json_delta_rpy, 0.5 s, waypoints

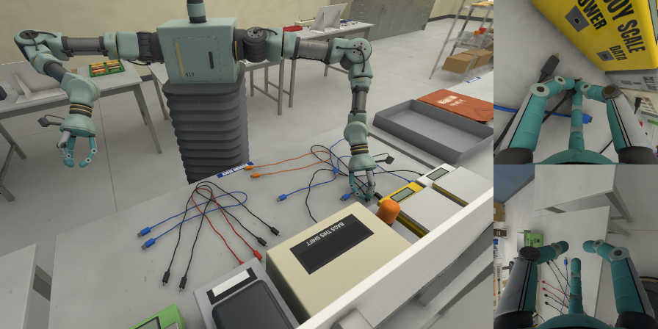R 503 -333 224, 74 0 -67, -67 0 -74, 27, tips 0 -21 146, 19 11 147, -18 11 147. L 417 625 22, 69 14 -71, 69 14 71, 5, tips 0 7 144, 12 -4 146, -11 -4 146. Base. Camera 1042 270 670, -77 -9 -63, -8 100 -4

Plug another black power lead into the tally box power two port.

{"right": {"position": {"x": -0.5, "y": -0.1, "z": 0.2}}, "left": {"position": {"x": -8.3, "y": -3.2, "z": 36.6}, "grip": 0.02, "thumb": {"thumb_x": 0.0, "thumb_y": -10.4, "thumb_z": -6.2}, "index": {"index_x": -23.0, "index_y": 9.1, "index_z": -14.0}, "middle": {"middle_x": 21.6, "middle_y": 9.6, "middle_z": -14.1}}, "base": {"forward": 0.0, "left": -0.1, "turn_left": 0.0}}
